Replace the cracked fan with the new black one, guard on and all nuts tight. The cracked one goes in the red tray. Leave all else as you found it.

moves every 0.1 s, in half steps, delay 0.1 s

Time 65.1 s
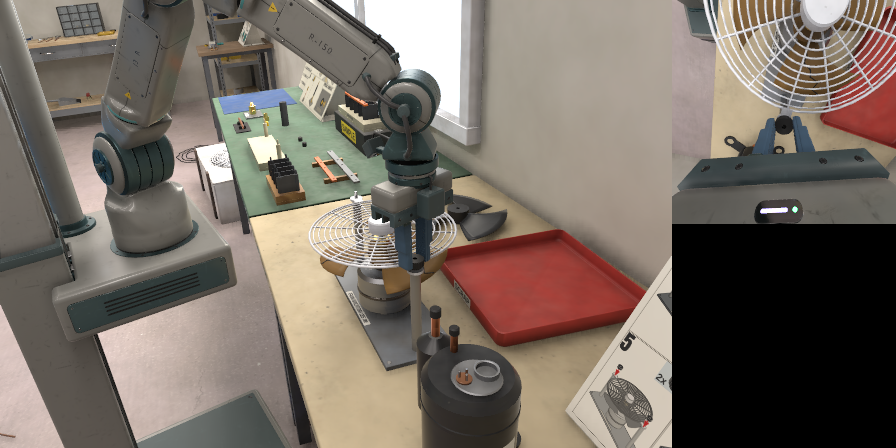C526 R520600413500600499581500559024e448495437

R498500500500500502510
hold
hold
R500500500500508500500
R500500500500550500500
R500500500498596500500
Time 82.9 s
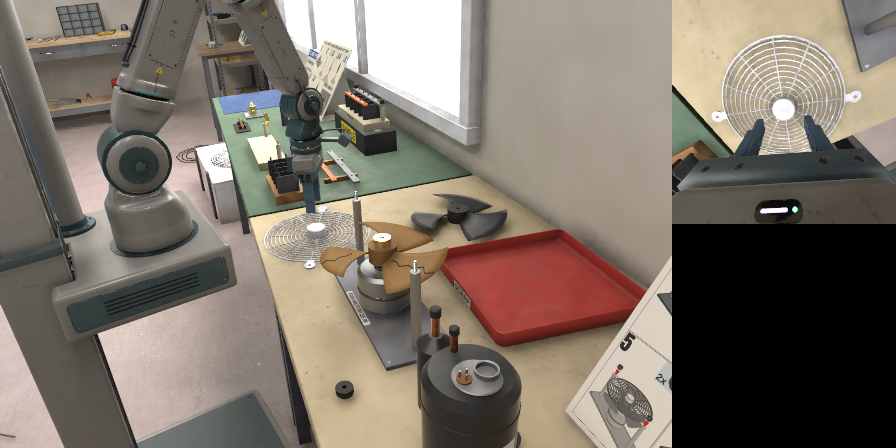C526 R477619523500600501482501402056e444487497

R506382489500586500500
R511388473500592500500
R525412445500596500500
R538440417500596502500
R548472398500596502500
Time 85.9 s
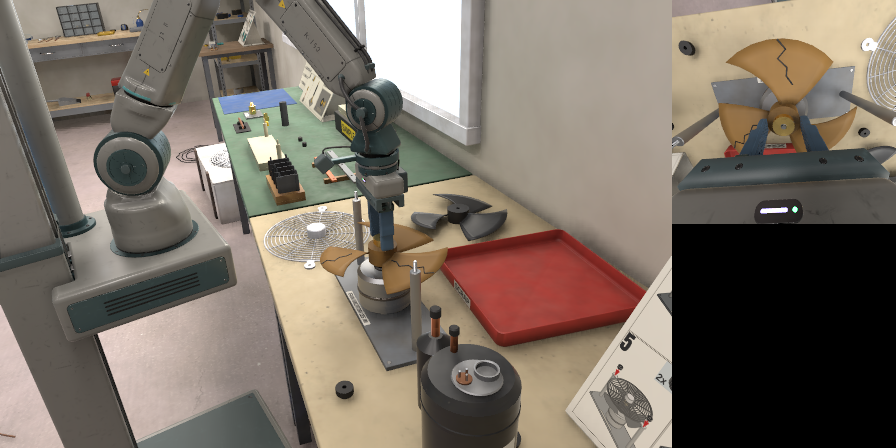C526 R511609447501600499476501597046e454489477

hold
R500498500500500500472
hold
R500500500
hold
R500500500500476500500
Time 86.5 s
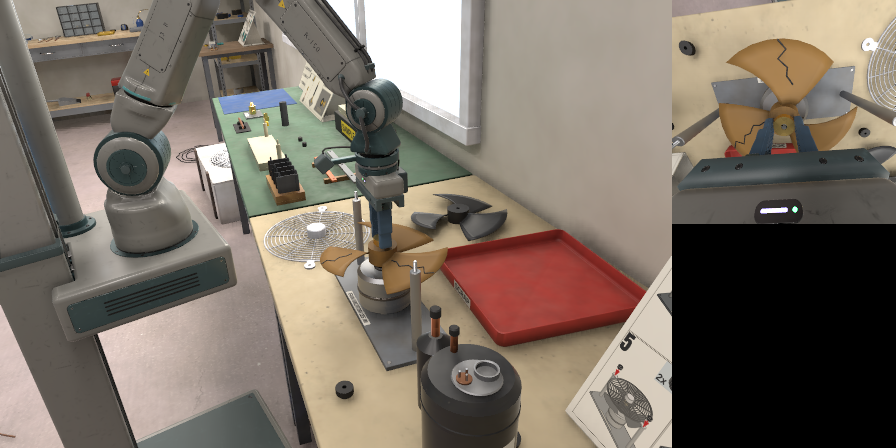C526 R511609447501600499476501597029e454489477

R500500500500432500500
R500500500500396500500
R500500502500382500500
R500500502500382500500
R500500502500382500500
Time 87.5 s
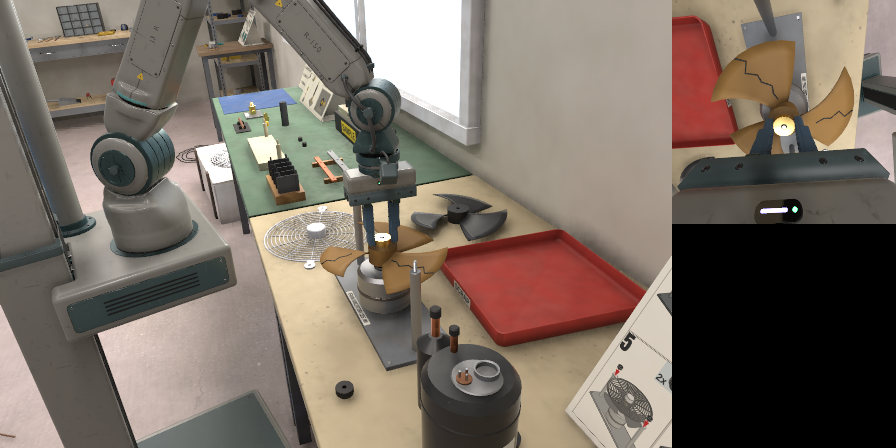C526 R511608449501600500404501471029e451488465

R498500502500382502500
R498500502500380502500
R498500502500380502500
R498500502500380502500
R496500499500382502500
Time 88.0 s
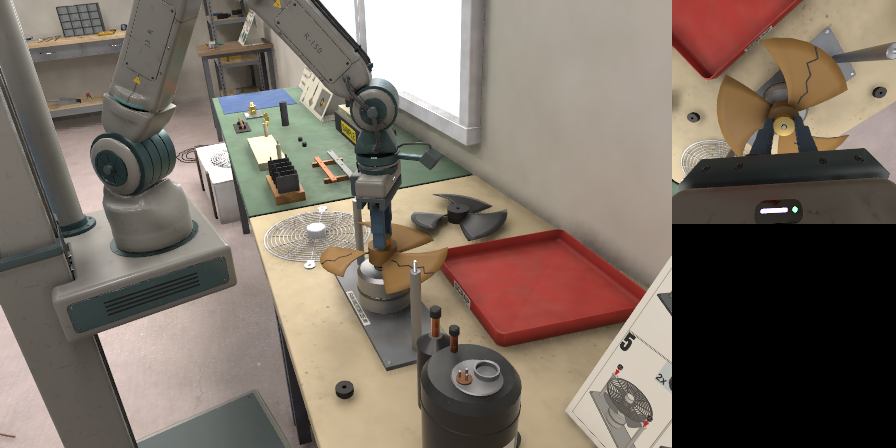C526 R510608449500600501485501401029e449488457

R496500499500382502500e492504464
R496500499500382502500
R496500499500380500500
R498500500500380500500
R498500500500382500500
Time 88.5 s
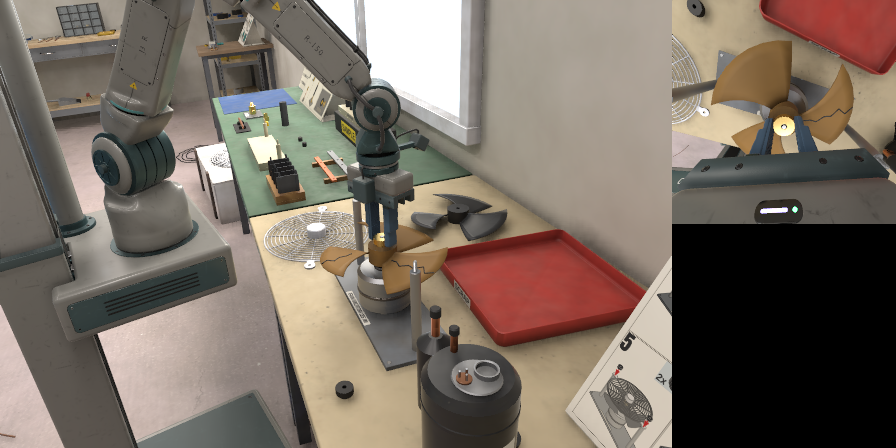C526 R510608449499600501570501429029e447489450

R498500500498382500500
R498500500498382500500e491512458
R498500500500380500500
R498500498500382500500
R498500498500382500500
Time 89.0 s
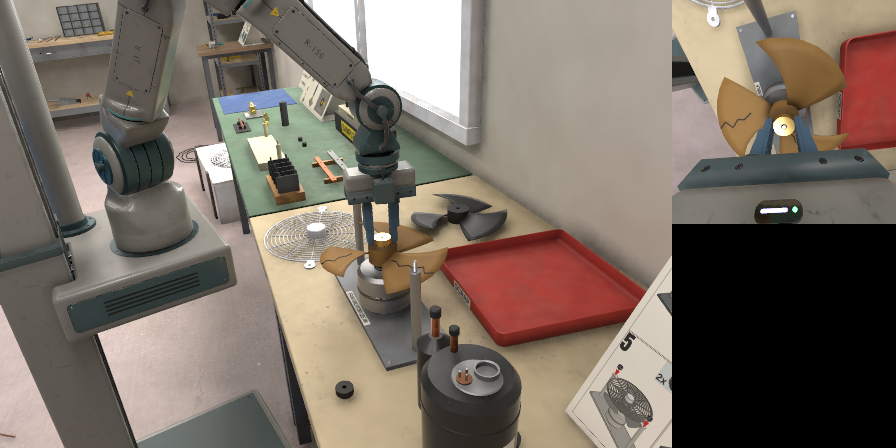C526 R510608448499600499597501523029e445492440

R500500498500406500500
R500500498500448500500
hold
hold
hold
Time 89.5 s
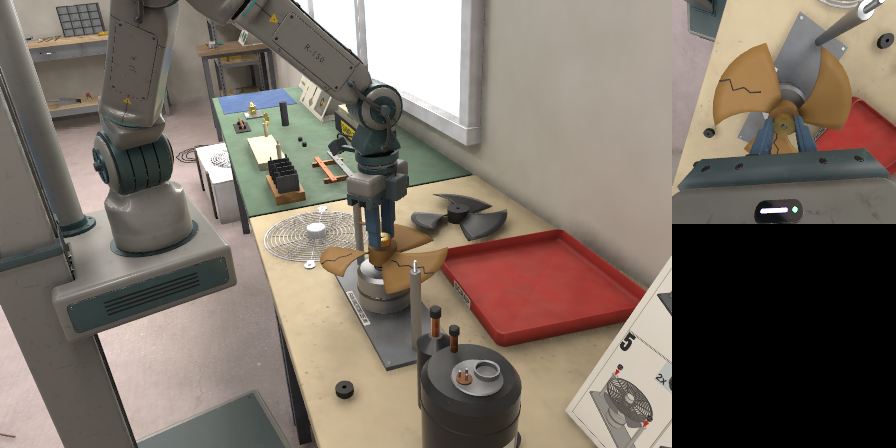C526 R510608447500600499564501577029e444494434

R500500500500502500514
R500500498500502500510
R500500500
hold
R500500502500526500500
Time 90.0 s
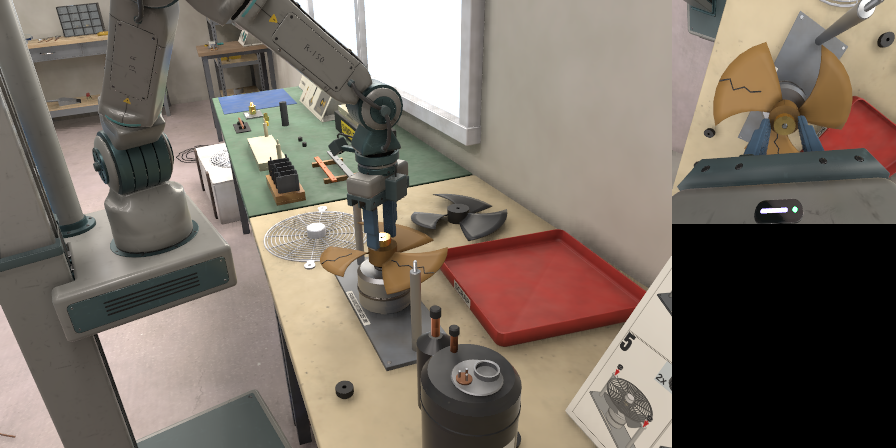C526 R510608447500600499565501576039e444494434

R500500500500574500500
R500500500500614500500
R500500500500628500500
R500500500500630500500
R500500500500630500500
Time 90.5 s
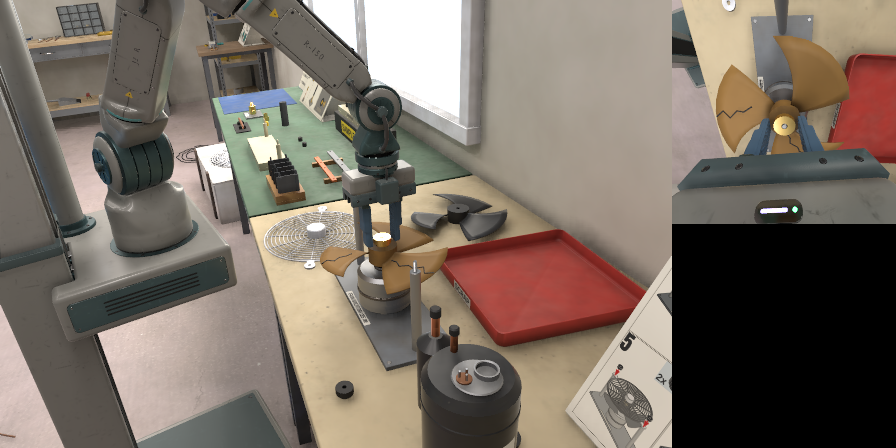C526 R510608447499600499598501521039e445491441

R500498500500630500500
R500500500500628500500e507494534
R500500500500628500500
R500500500500630500500
R500498500500630500500
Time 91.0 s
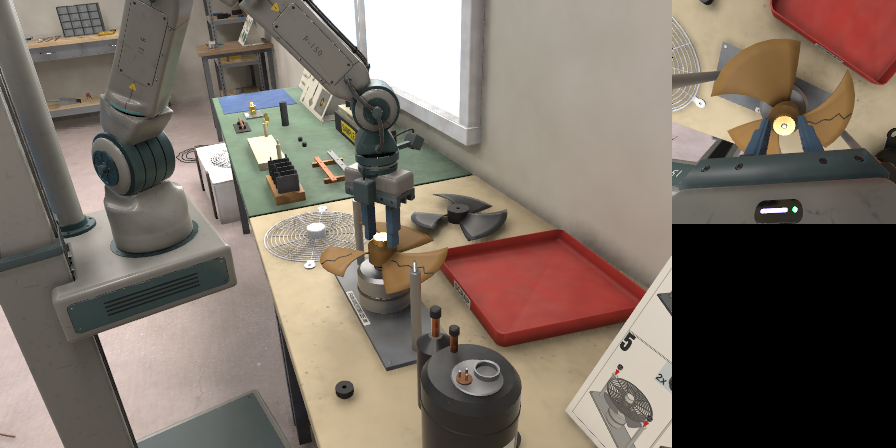C526 R510609448499600500562501422039e447489451

R500498502500630500500
R500500500500630500500
R500500500500630500500
R500500500500630500500
R500500500500628500500e508498524
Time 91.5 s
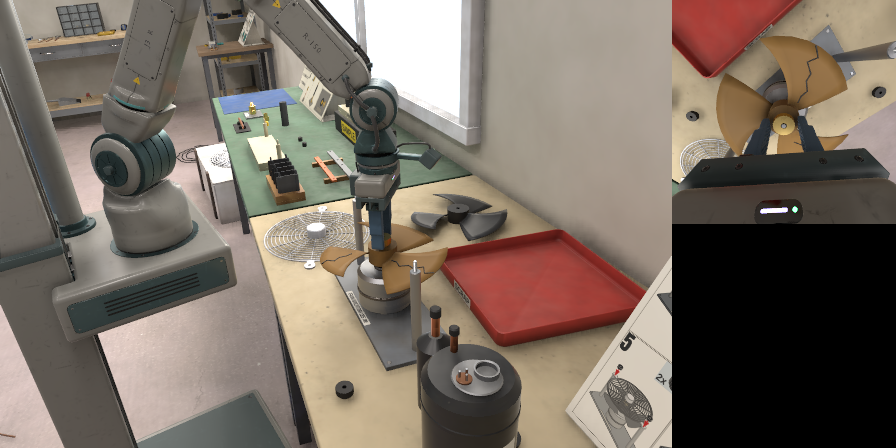C526 R511608449500600501446501416039e449488462

R500500500500628500500
R500500500500630500500
R500500502500630500500
R500500502500630500500
R498500498500630500500
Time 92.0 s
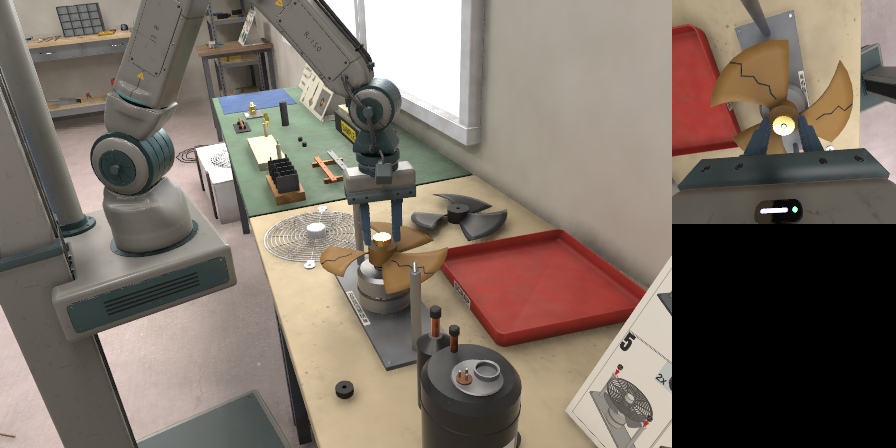C526 R511608449501600500400501500039e451488467

R500500498500630500500
R500500500500628500500
R502500500500628500500e505504529
R500500500500602500500
R500500500500556500500
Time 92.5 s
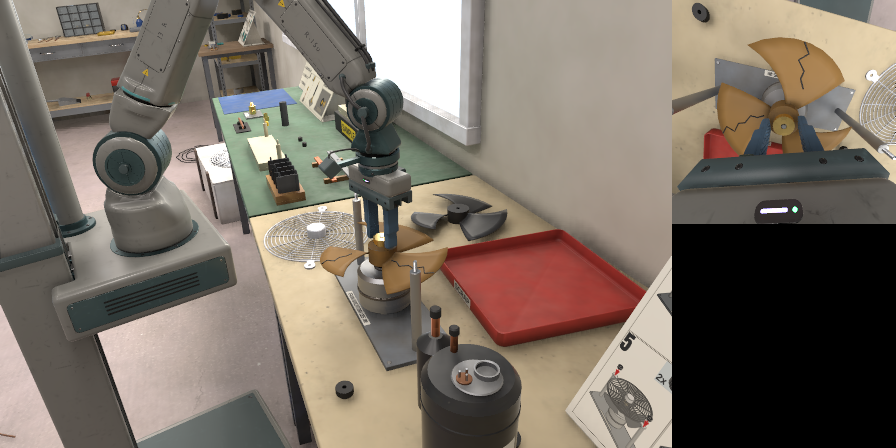C526 R512608448501600500466501594039e454489476

hold
hold
hold
R500500500500500500479
hold
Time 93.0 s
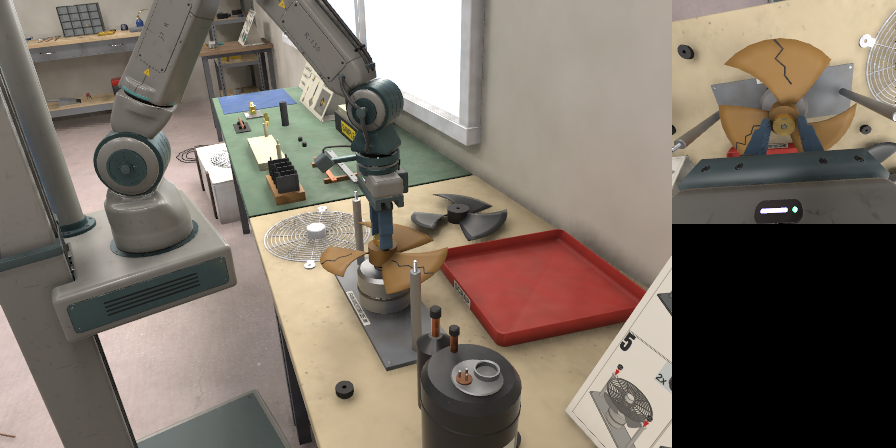C526 R511608447501600499480501598039e454489477

hold
hold
R500500500500472500500
R500500500500424500500
R500500500500386500500
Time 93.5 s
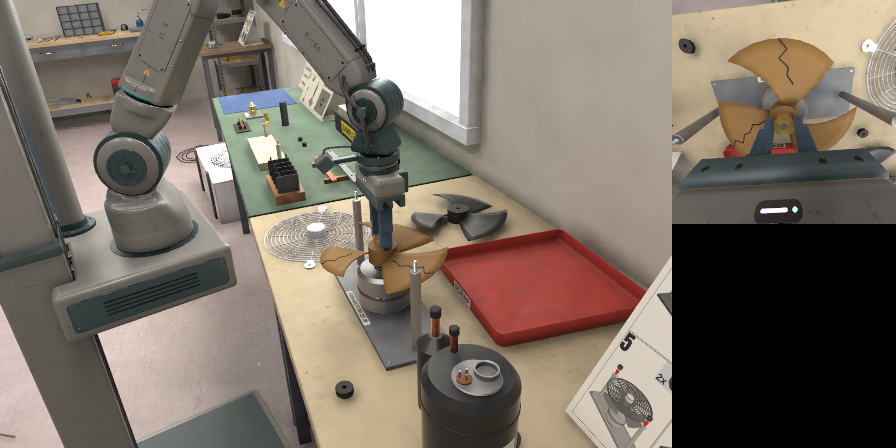C526 R512608448501600500459501591028e453489475

R500500500500372500500
R500498500500372500500
R500498500500372500500
R500498502500370500500
R498498502500370500500e488496462
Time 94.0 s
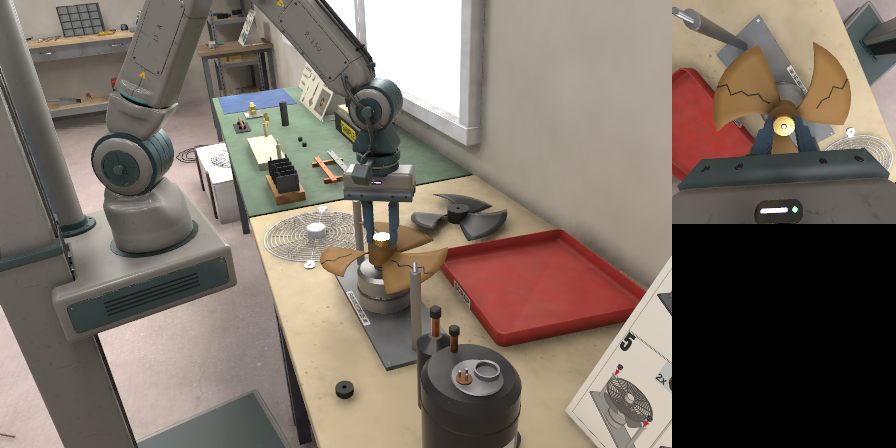C526 R512608449501600500400501505028e451488468

R498498502502370500500
R498498502502370500500
R498498502502370500500
R498498500500370500500
R498498500500370500500
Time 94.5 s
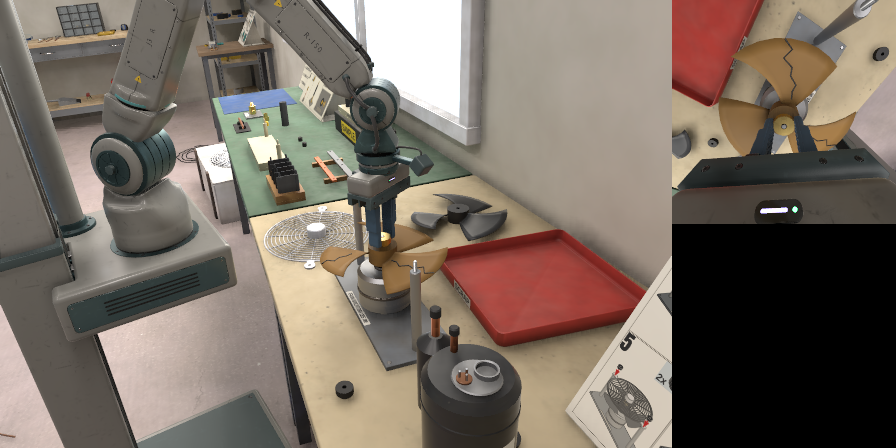C526 R511608449500600501443501418028e449488461

R498498500500370500500
R498498500500370500500
R498498500500370500500
R498498500500370502500e491506460
R498500500500370502500
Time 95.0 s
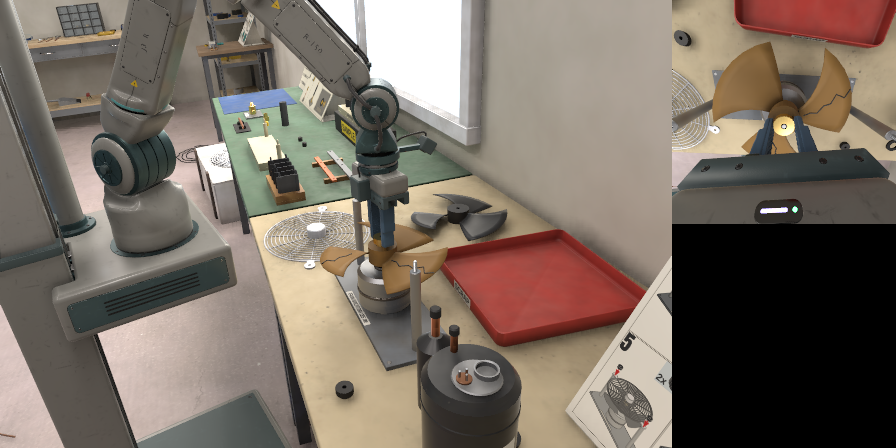C526 R510608449499600501549501413028e448488454

R498500500500370500500
R498500500500372500500
R498500500500372500500
R498498500500370500500
R498498500500370500500
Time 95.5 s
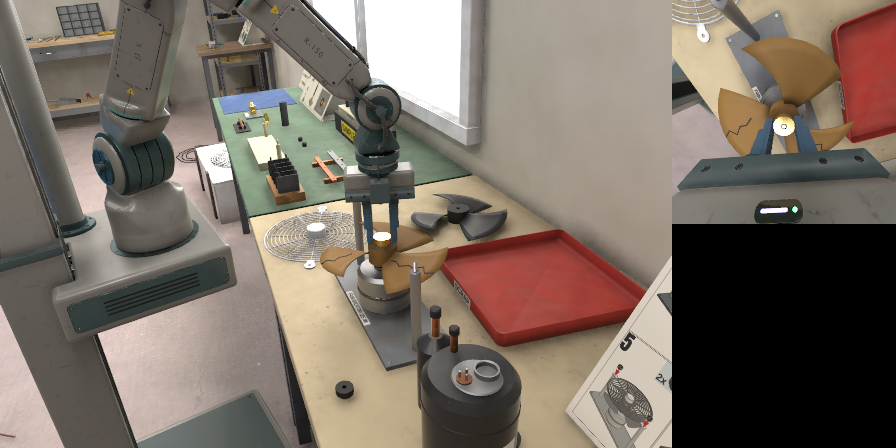C526 R510608448499600499600501506028e445490444

R498500500500370500500e493518448
R500498500500398500500
R500498500500444500500
hold
hold
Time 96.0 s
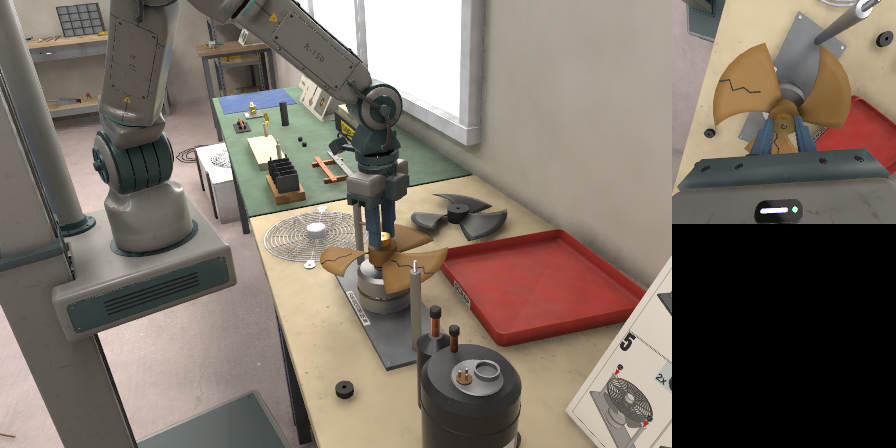C526 R511608447500600499564501576028e444494434

hold
R500500500500500500514
R500500500500500500510
hold
hold
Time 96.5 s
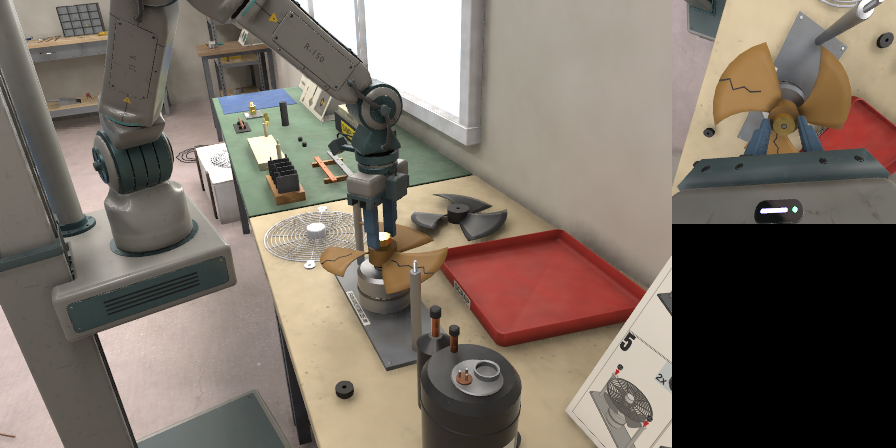C526 R511608447500600499564501577038e444494434

R498500500500528500500
R498500500500576500500
R500498502500614500500
R502498502500628500500
R500498500500628500500
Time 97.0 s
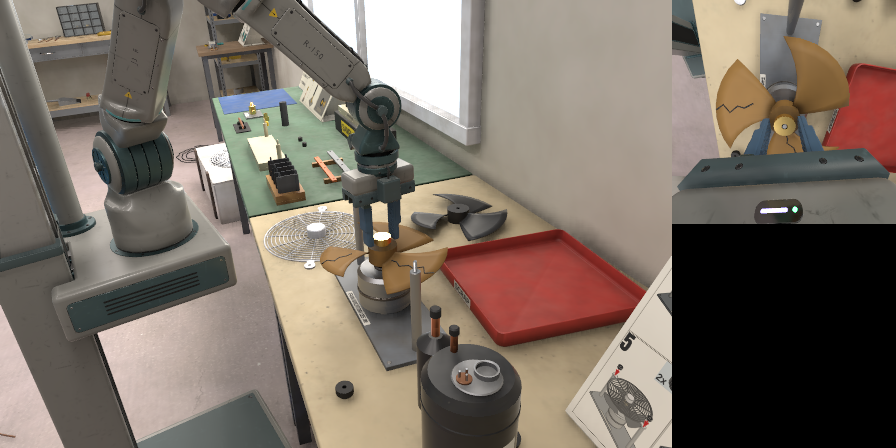C526 R510608447500600499595501532038e445492439

R500500500500628500500
R500500500500630500500
R500500500500630500500e507496532
R500500500500630500500
R500500500500630500500
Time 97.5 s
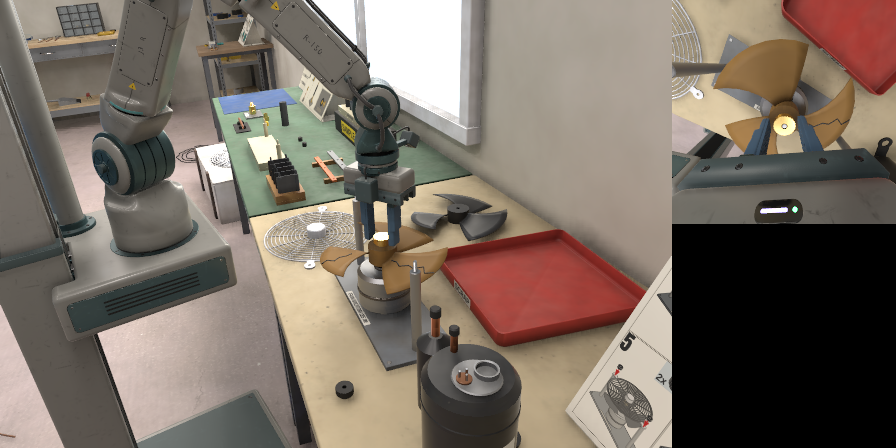C526 R510608448499600500570501429038e447489449

R500500500500630500500
R500500500500630500500
R500498500500628500500
R500498500500628500500
R500500500500630500500
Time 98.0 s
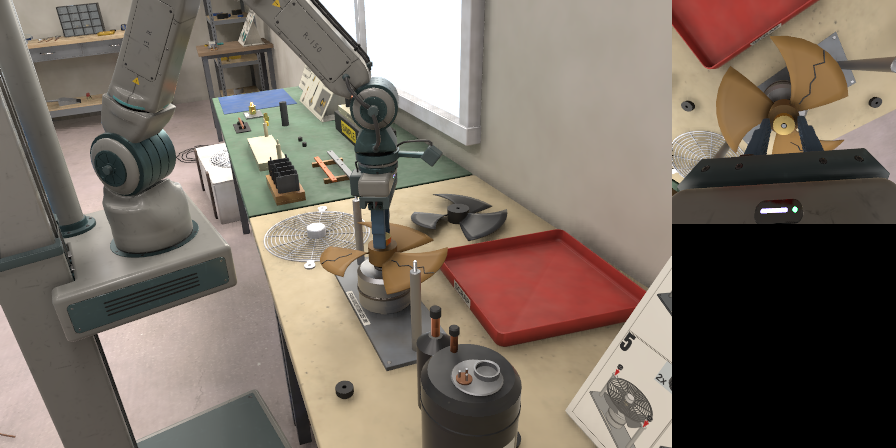C526 R510608449500600501467501406038e449488458

R500500500500630500500
R500500500500630500500
R500500500500630500500e506500523
R500500500500630500500
R500500500500628500500
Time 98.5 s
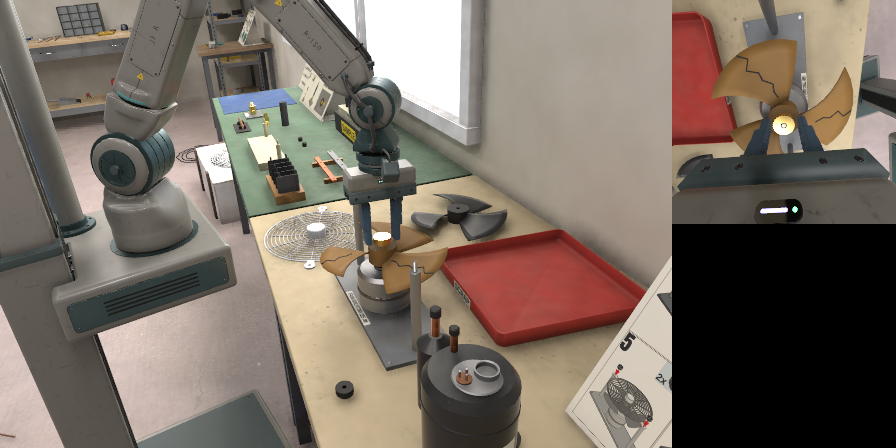C526 R511608449501600500400501501038e451488467

R500500502500628500500
R500500500500630500500
R500500500500630500500
R500500500500630500500
R500500500498602500500
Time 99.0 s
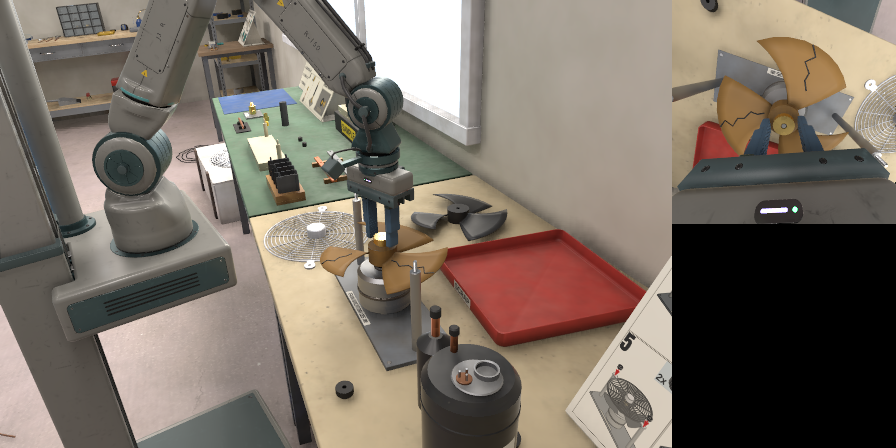C526 R512608448501600500447501585038e453489474

R500500500498554500500
R500500500500516500500
hold
hold
R500500500500500500480
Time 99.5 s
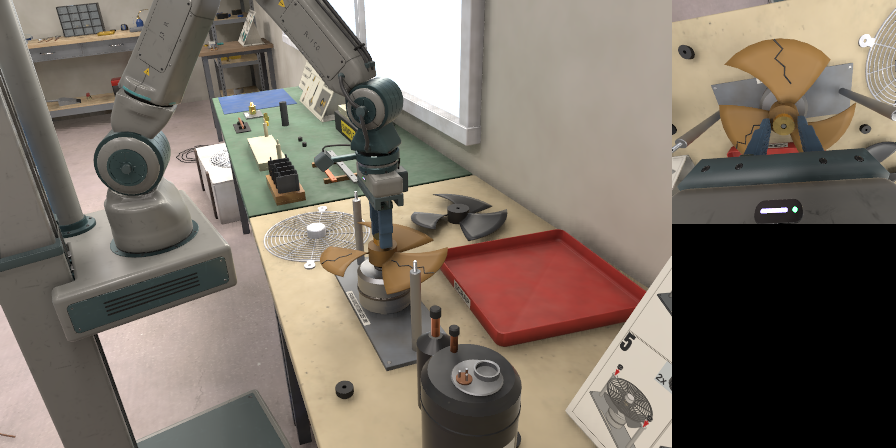C526 R511608448501600499480501598038e454489478

hold
hold
hold
R500500500500490500500
R500500500500450500500
R500500500500404500500e491494468
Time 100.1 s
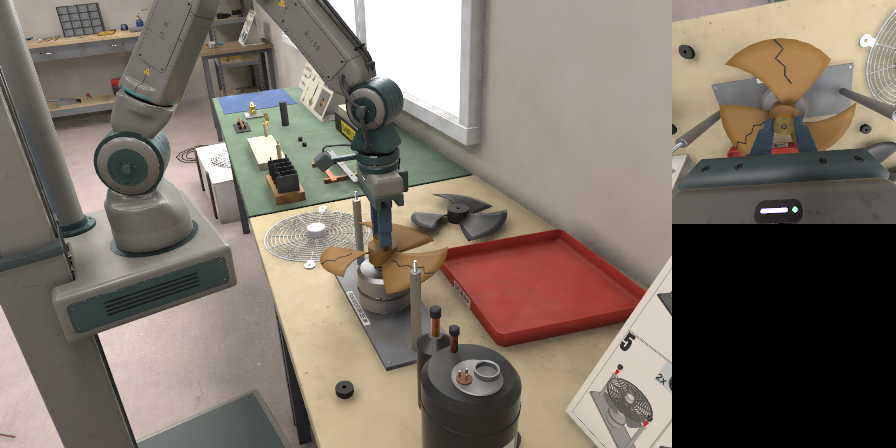C526 R511608447501600499475501597028e453489477

R500500500500376500500
R500500500500370500500
R500500500500370500500
R500500500500370500500
R498500500500370500500
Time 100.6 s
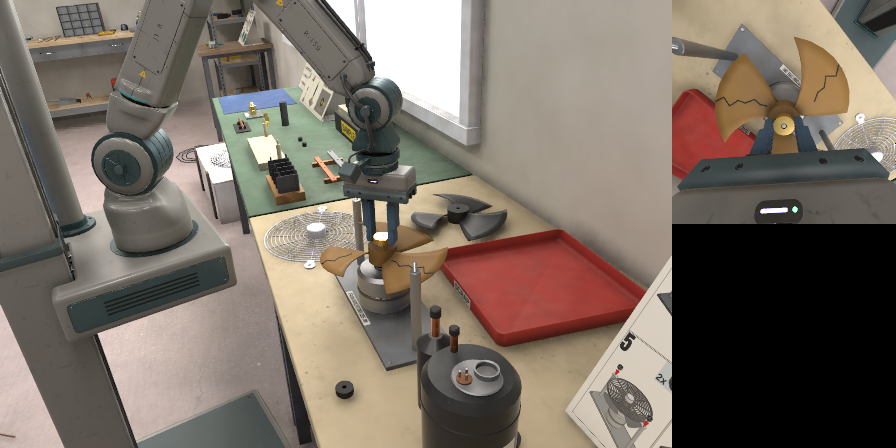C526 R512608448501600500407501537028e452488470

R498500500500370500500
R498500500500372500500
R498500500500372500500e492500464
R498500500500370500500
R498500500500370500500
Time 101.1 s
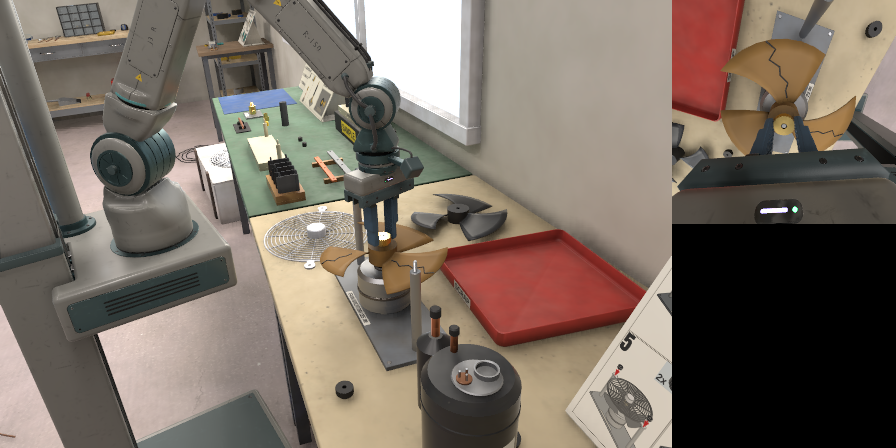C526 R511608449501600501426501433028e449488462

R498500500500370502500
R498500500500370502500
R498500500500370500500
R498500500500370500500
R498500500500370500500e493508460
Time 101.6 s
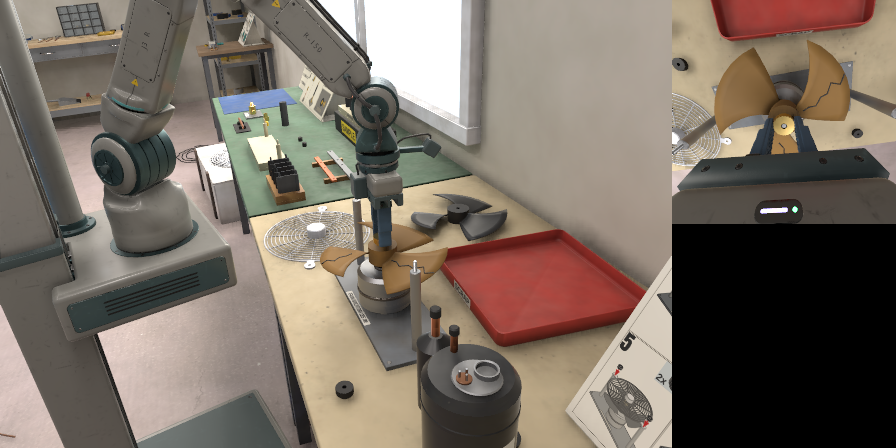C526 R510608449500600501529501404028e448488454

R498500500500370502500
R498500500500370500500
R498500500500372500500
R500500500500372500500
R500500500500370500500e492516454
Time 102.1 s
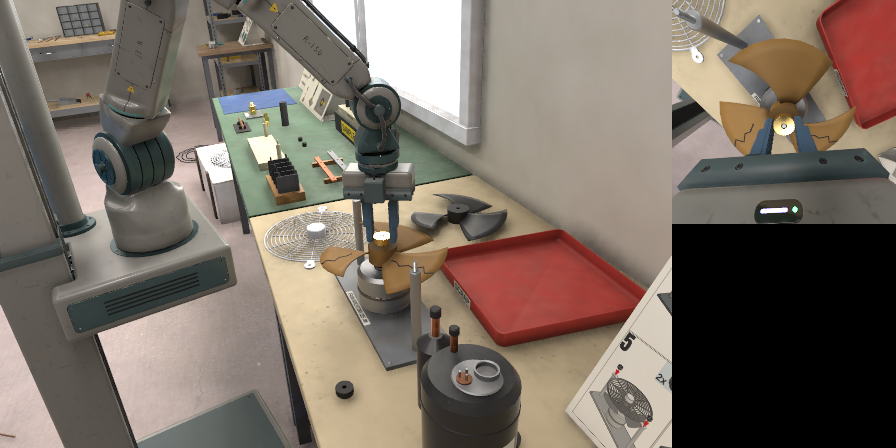C526 R510608448499600500599501484028e445490445

R500500500500370500500
R500500500500378500500
R500500500500420500500
R500500500500466500500
hold
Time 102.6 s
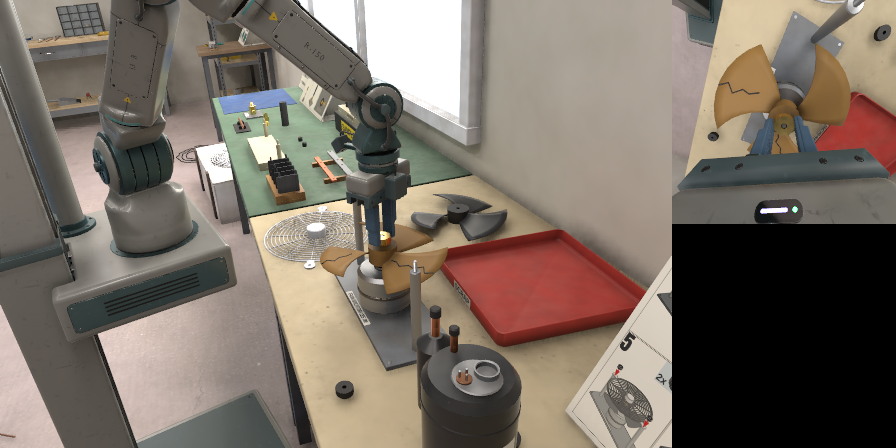C526 R511608447500600499567501575028e444494435

hold
R500500500500500500515
R500500500500500500510
hold
hold
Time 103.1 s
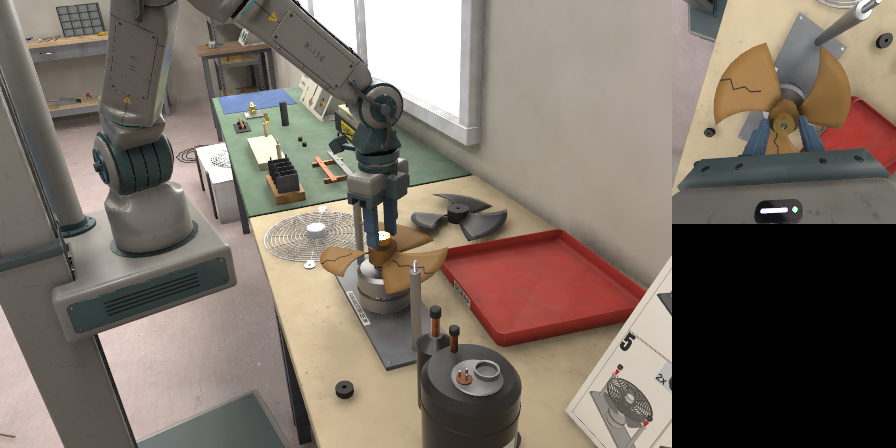C526 R511608447500600499564501576038e444494435

R500500500500508500500
R500500500500550500500
R500500500500596500500
R500500502500624500500
R500500502500630500500
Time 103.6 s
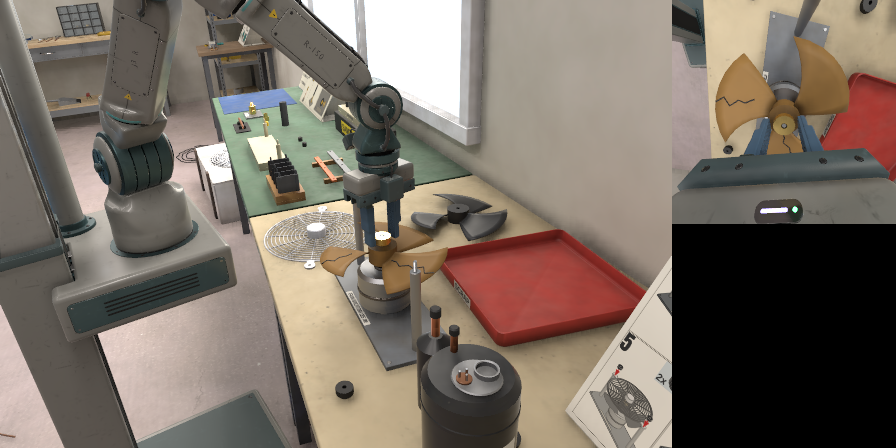C526 R510608447499600499590501543038e444492438

R500500500500630500500e508488538
R500498500500630500500
R498500500500630502500
R498500500500630502500
R500500500500628500500
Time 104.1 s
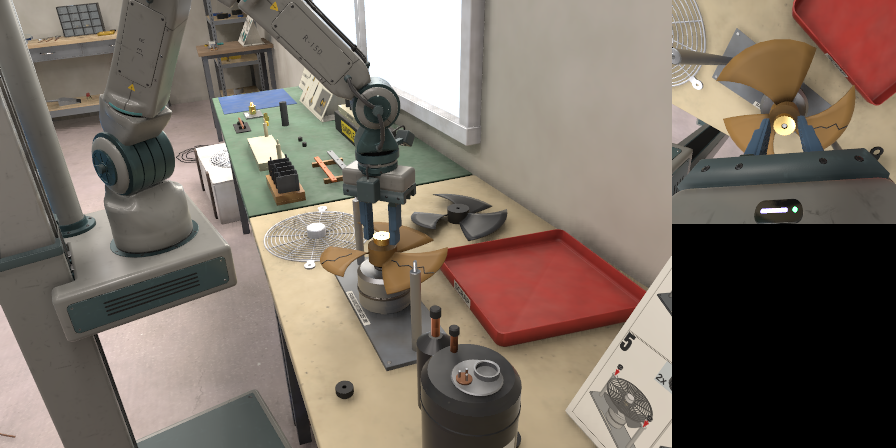C526 R509608448499600501578501437038e446489448

R500500500500628500500
R500500500500630500500
R500498500500630500500e507498530
R500498500500630500500
R498500500500630500500
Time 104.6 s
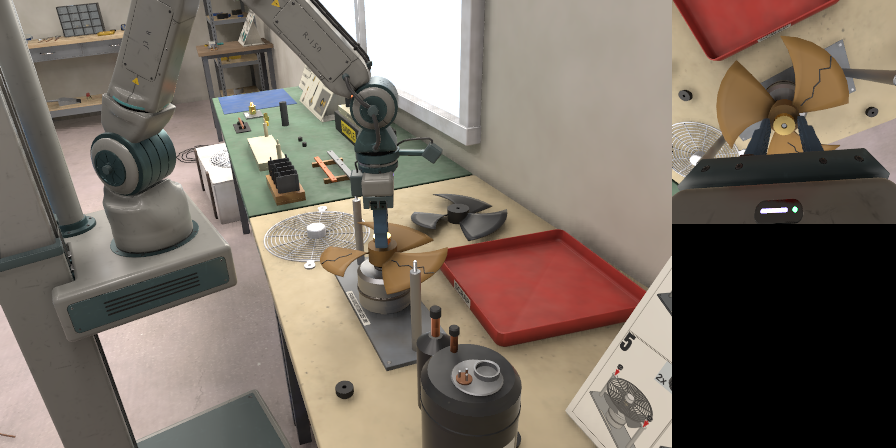C526 R510608449500600501477501403038e448488457

R500502500500630502500
R500500500500628502500
R500500500500628500500
R500500500500630500500e506500525
R500500500500630500500
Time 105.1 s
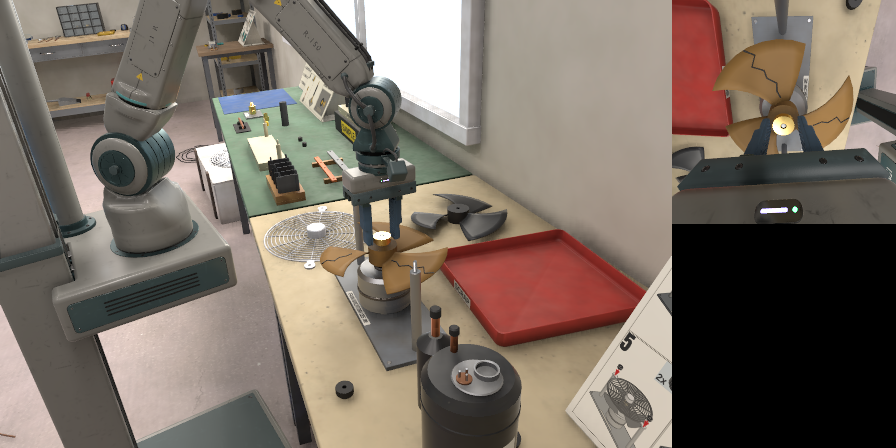C526 R511608449501600501403501478038e450488465

R500500500500630500500
R500500502498630500500
R500500502500630500500
R500500500500628500500
R500500498500620500500
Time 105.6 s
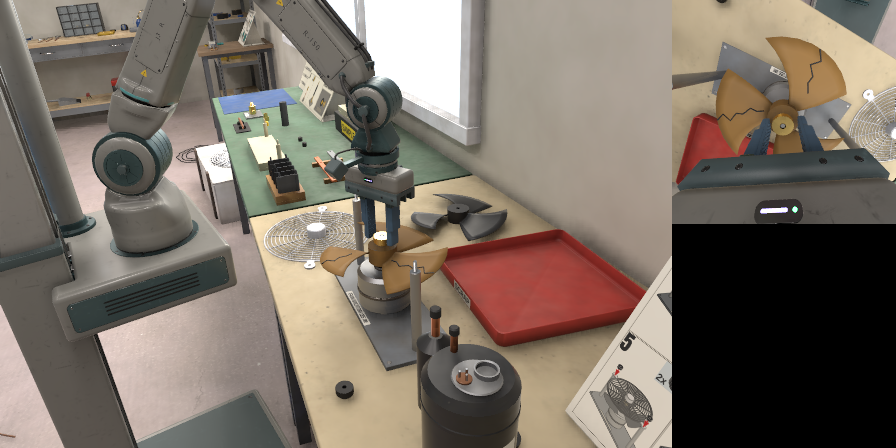C526 R511608448501600500447501585038e453489475

R500500500500580500500e505502517
R500500500500534500500
hold
R500500500
hold
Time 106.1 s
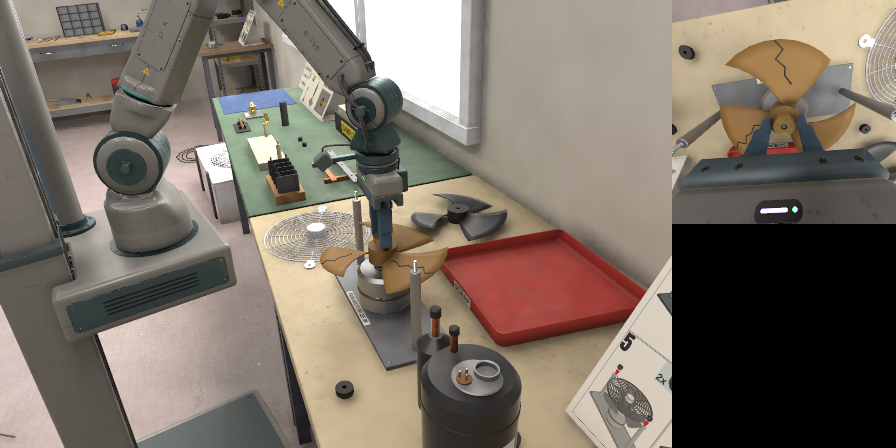C526 R511608447501600499480501598038e453489477

R500500500500500500480
hold
hold
hold
R500500502500472500500
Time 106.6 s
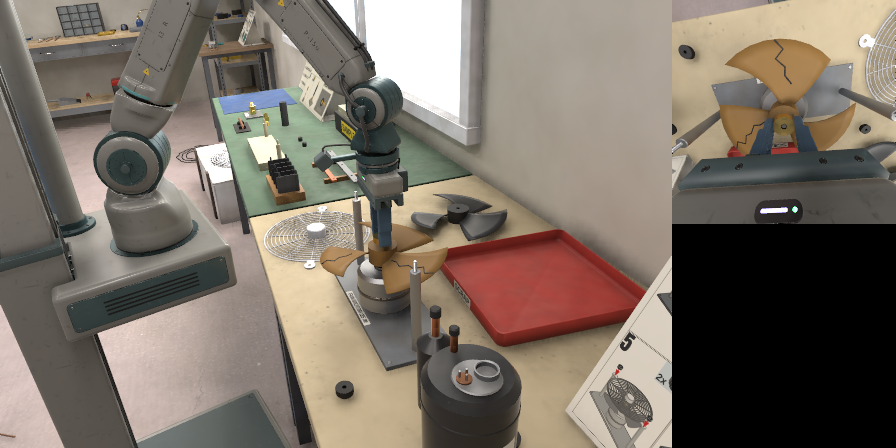C526 R511608447501600499480501598029e453489477

R500500502500426500500
R500500500500386500500
R500500500500372500500
R500500502500370500500
R500500502500370500500
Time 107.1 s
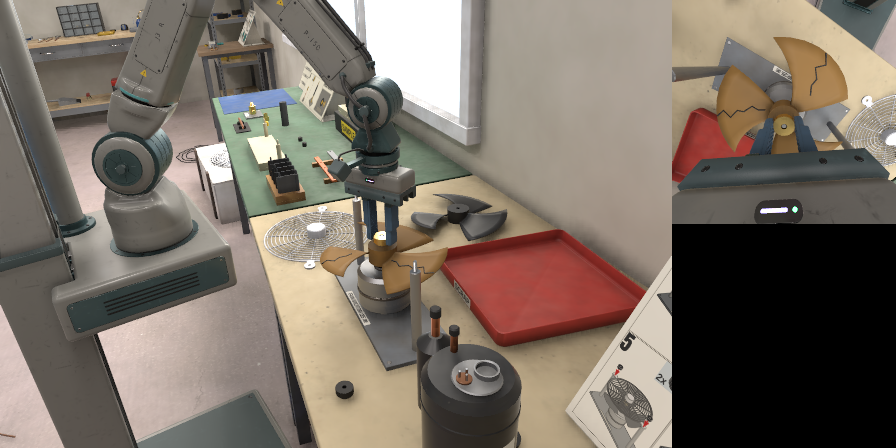C526 R512608448501600500418501557029e452488472

R500500502500370500500e488498463
R500500502500370500500
R500500502500370500500
R498500502500370500500
R498500502502370500500
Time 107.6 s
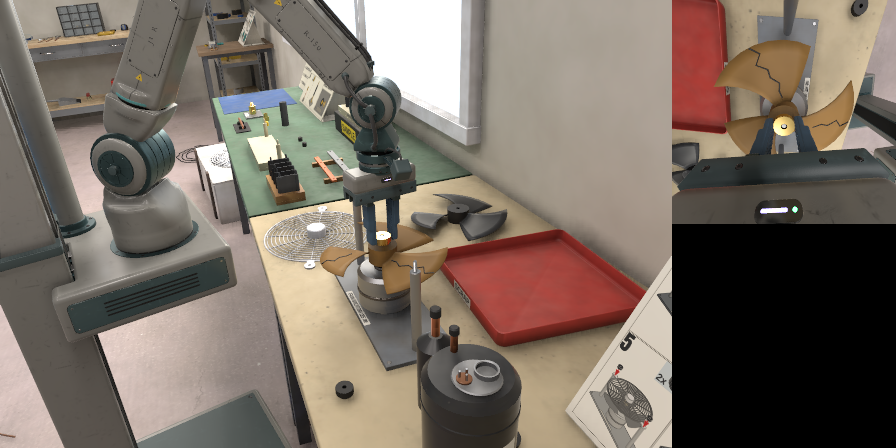C526 R511608449501600500413501451029e450488464

R498500502502370500500
R498500502500370500500
R498500502500370500500
R498500502500370500500e493504460
R498500500500370502500
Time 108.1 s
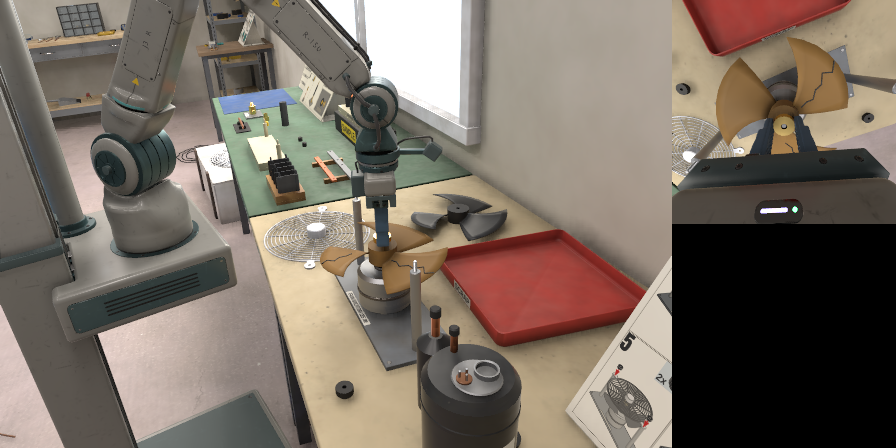C526 R510608449500600501507501400029e448488457

R498500500500370502500
R498500500500370500500
R498500500500370500500
R498500500500370500500
R498500500500370500500
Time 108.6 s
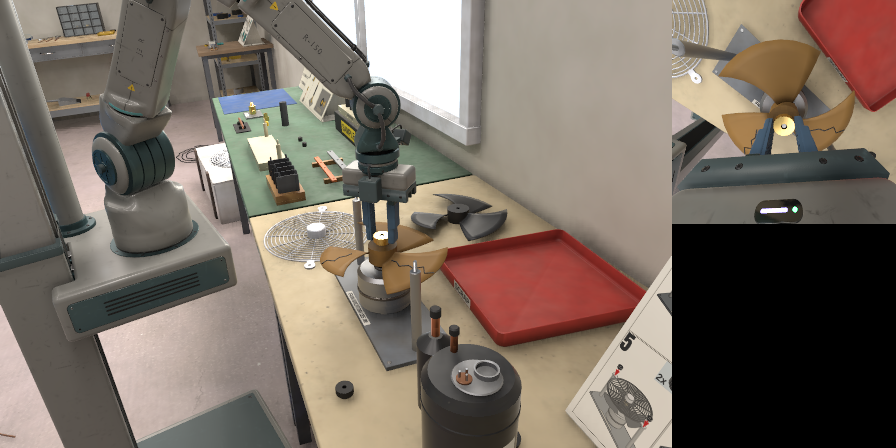C526 R510608448499600500596501473029e446490446

R498500500500370500500
R498500500500370500500e492516452
R498500500500372500500
R500500500500398500500
R500500500500444500500
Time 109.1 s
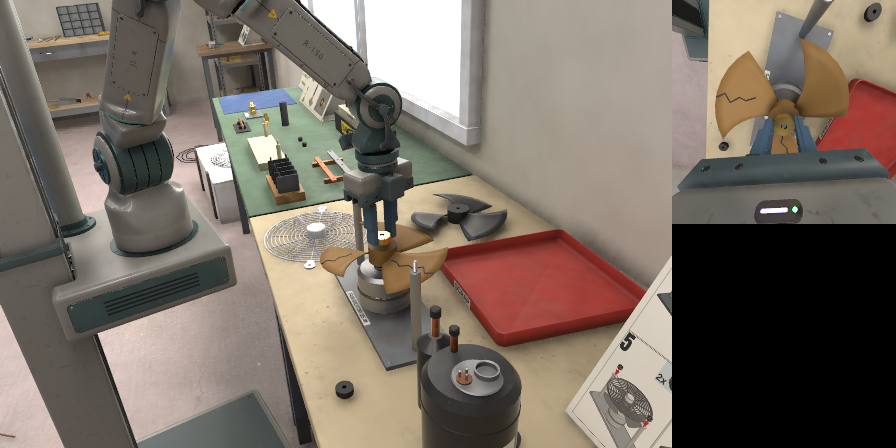C526 R510607447500600499575501566029e444492437

hold
hold
hold
R500500500500500500515
R500500500500500500510
hold
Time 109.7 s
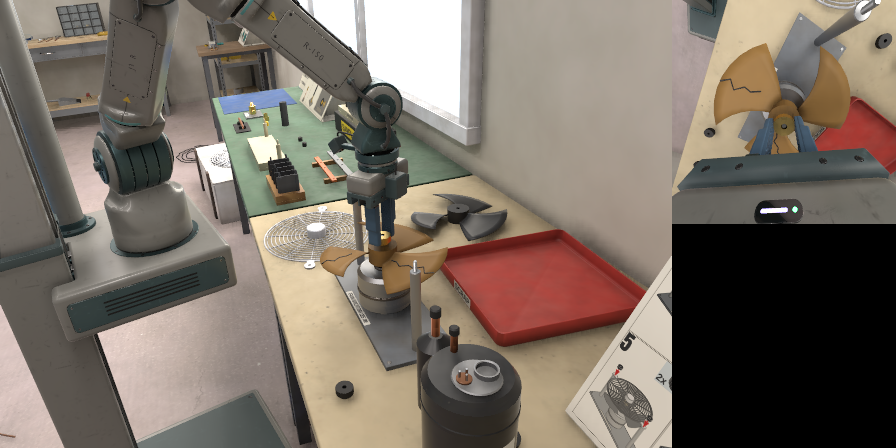C526 R511607447500600499564501577043e444494435

hold
R500500500500528500500
R500500500500576500500
R500500500500614500500
R500500502500628500500
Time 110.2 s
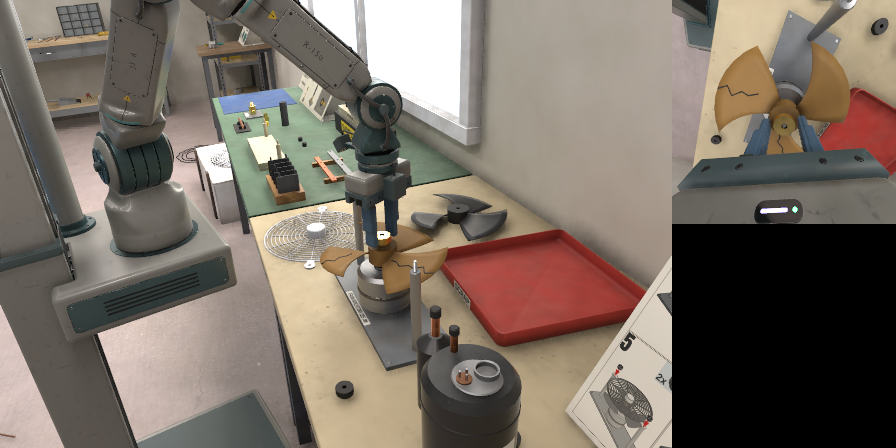C526 R510608447500600499579501561039e444493437

R500500500500630500500
R500500500500628502500e508490536
R500498500500628502500
R500498500500630500500
R500498500500630500500
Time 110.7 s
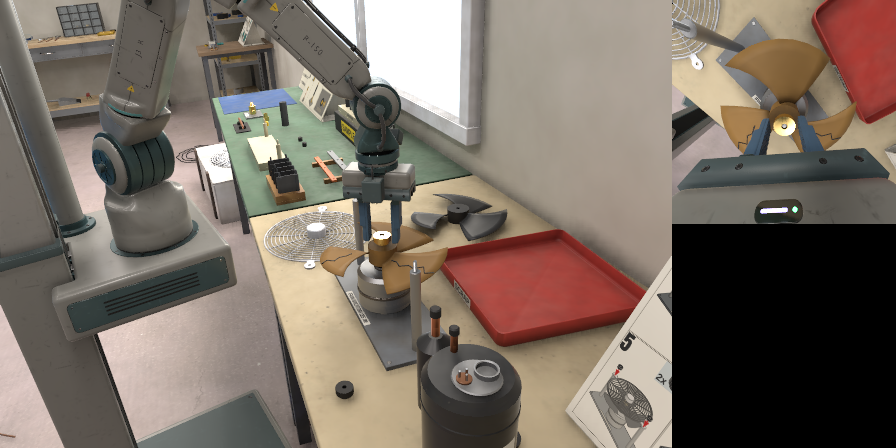C526 R510608448499600500590501456039e446489447

R498500500500630500500
R500500498500630500500
R500500500500630500500
R500500502500630500500e508498528
R500500500500628500500
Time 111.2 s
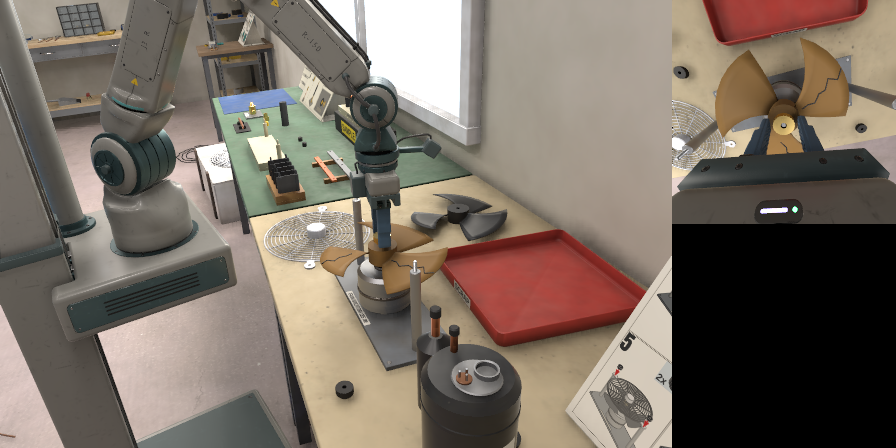C526 R510607449500600501499501400039e448488457

R500500500500628500500
R500500502500630500500
R500500502500630500500
R500500500500630500500
R500500498500630500500
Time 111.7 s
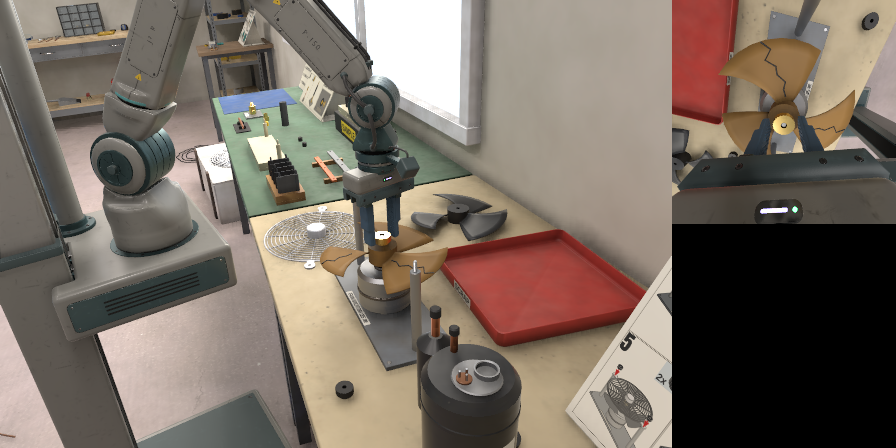C526 R511607449501600501406501467039e450488466

R500500500500630500500e508502524
R500500500500628500500
R500500500500628500500
R500500500500630500500
R500500500500630500500
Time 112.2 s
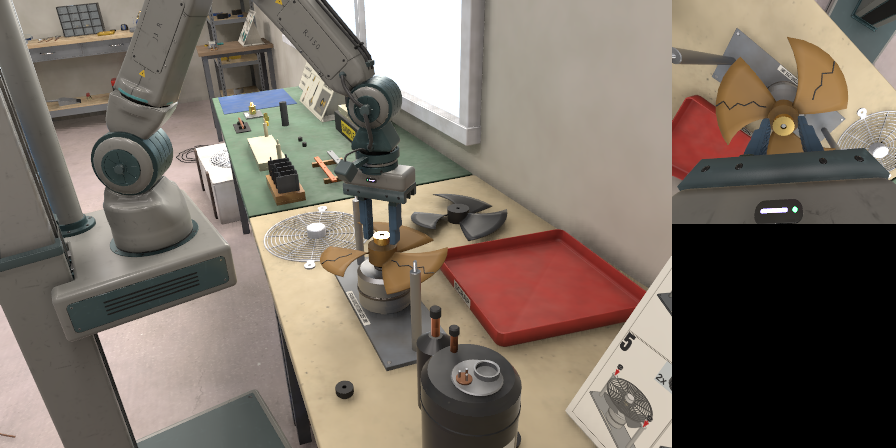C526 R512608448501600500429501571039e452488473

R500500500500604500500
R500500500500554500500
R500500500500516500500
hold
hold
